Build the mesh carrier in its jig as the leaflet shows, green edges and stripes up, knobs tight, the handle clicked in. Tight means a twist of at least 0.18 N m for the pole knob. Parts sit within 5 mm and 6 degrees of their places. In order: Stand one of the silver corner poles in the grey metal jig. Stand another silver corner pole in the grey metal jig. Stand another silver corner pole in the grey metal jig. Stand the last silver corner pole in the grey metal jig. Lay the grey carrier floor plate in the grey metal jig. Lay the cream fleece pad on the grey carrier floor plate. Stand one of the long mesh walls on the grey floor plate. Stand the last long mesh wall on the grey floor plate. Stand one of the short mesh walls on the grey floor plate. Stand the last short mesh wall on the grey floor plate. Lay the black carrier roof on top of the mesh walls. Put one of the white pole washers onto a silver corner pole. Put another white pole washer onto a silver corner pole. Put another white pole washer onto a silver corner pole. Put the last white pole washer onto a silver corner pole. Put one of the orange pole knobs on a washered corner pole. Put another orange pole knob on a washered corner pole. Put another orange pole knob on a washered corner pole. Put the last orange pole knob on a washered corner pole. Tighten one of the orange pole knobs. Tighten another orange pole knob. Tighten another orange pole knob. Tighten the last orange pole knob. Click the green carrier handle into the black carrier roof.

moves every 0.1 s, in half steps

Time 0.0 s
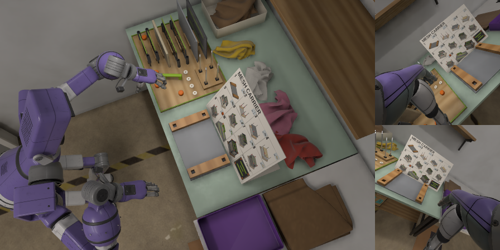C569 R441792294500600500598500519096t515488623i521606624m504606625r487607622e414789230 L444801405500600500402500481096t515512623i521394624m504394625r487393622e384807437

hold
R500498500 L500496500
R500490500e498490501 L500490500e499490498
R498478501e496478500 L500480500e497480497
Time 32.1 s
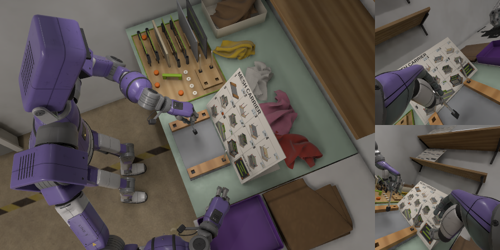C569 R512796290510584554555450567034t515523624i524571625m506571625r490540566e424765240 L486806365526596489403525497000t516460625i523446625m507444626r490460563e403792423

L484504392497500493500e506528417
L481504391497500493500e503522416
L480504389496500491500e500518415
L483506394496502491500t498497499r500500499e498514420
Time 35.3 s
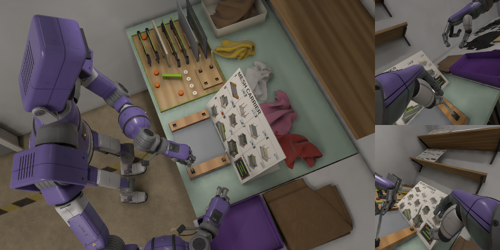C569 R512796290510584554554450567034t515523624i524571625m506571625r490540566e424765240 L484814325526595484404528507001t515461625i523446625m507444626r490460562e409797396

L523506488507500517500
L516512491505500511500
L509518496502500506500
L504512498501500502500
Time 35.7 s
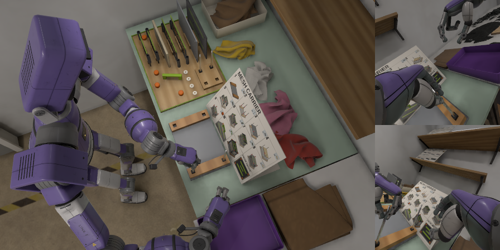C569 R512796290510584554555450567034t515523624i524571625m506571625r490540566e424765240 L488817323517598488402519508001t515461625i523446625m507444626r490460562e414795391

hold
hold
Lt499498500m500503499
Lt500499500m500501500
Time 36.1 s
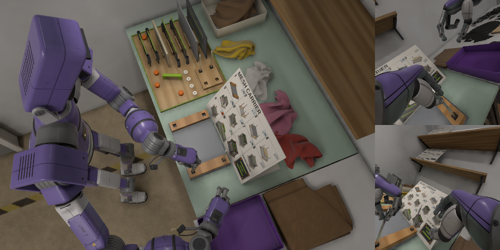C569 R512796290510584554555450567034t515523624i524571625m506571625r490540566e424765240 L488817323517598488402518508001t515461625i523446625m507444626r490460562e414795391

Lt500501500m500499500
L500498500i500498500m500499500
L500494500t500502499i500497500m500498499
L500486500t500503500i500496500m500497500
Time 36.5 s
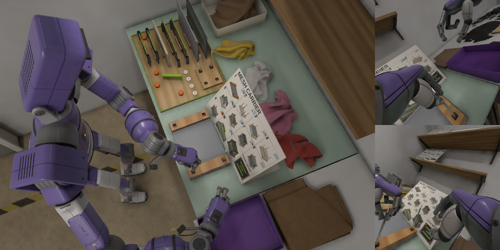C569 R512796290510584554555450567034t515523624i524571625m506571625r490540566e424765240 L488816323517598488402518508004t515462625i523445625m507442626r490460562e414795391

L500464500t500506500i500494500m500495500r500500501e514494498
L501444502t500503500i500498500m500498500r500500502e523490497
L503438518t500506500i500494500m500495499r500500503
L506444539501498502500m500497499
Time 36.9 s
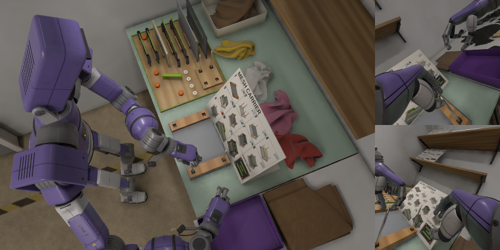C569 R512796290510584554554450567034t515523624i524571625m506571625r490540566e424765240 L488806325518598488402519508013t515467625i523440625m507438626r490460564e417793391

L507468571503498503500r500500502e511494545
L508490599504498505500e511488587
L508498610502498506500e502486595
L509500612502498506500e484492579
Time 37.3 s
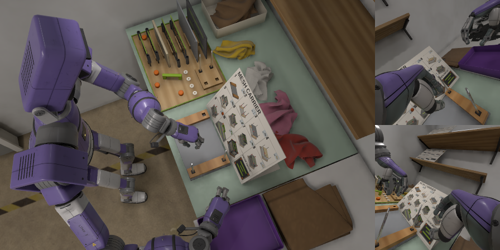C569 R512796290510584554554450567034t515523624i524571625m506571625r490540566e424765240 L489802344515598490401516507020t515470625i523436625m507436625r490460566e419791406

L512502613502498506500
L514504607504496505500
L513500610504496505500
L507500608i501500500
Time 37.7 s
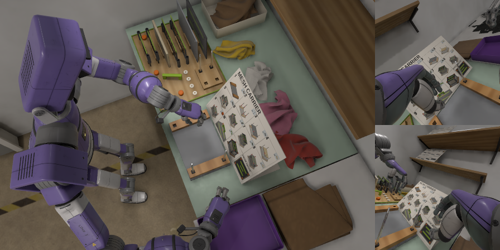C569 R512796290510584554555450567034t515523624i524571625m506571625r490540566e424765240 L492802368512599493401512505020t515470625i523436625m507436625r490460566e414789422

L507502606502498504500
L507504608504496505500
L509506612504496505500
L512504608502498506500e477464562
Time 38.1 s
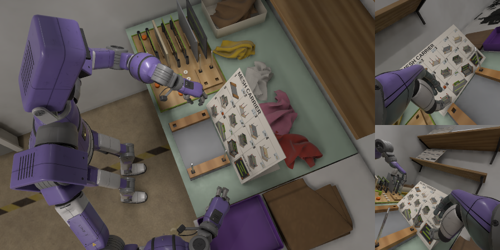C569 R512796290510584554554450567034t515523624i524571625m506571625r490540566e424765240 L493803392509599495400509503020t515471625i524436625m507436625r490460566e407783436

L512502608502498506500e478460560
L509500607503496503500
L507500608503496503500
L509500607504498505500
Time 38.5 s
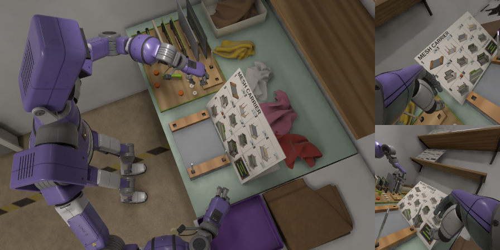C569 R512796290510584554555450567034t515523624i524571625m506571625r490540566e424765240 L495803416506600497400506501020t515471625i524436625m507436625r490460566e402775448

L510500609504498505500
L510500609502496506500
L510500609502496504500
L511498600503498503500
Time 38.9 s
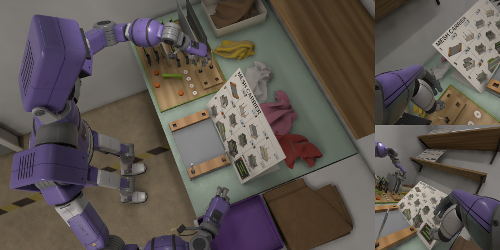C569 R512796290510584554555450567034t515523624i524571625m506571625r490540566e424765240 L497803440502600499400502500020t515471625i524436625m507436625r490460566e400768455

L508498584503498503500
L505500557
L502500530
hold
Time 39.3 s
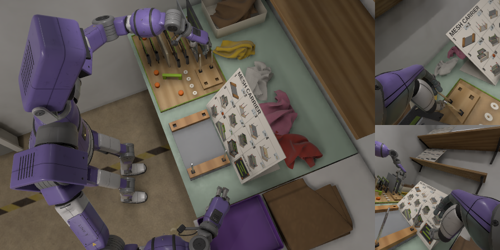C569 R512796290510584554555450567034t515523624i524571625m506571625r490540566e424765240 L499803453501600500400501499020t515471625i524436625m507436625r490460566e401764457

hold
hold
hold
L499520498
L497540499501498502500
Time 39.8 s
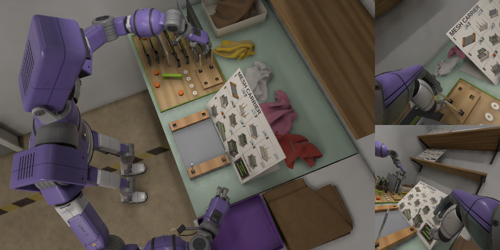C569 R512796290510584554554450567034t515523624i524571625m506571625r490540566e424765240 L498804453501600500400501499020t515471625i524436625m507436625r490460566e400765457

L497554499
L497558497
L497550497
L497536499t500496500i500503500m500503500
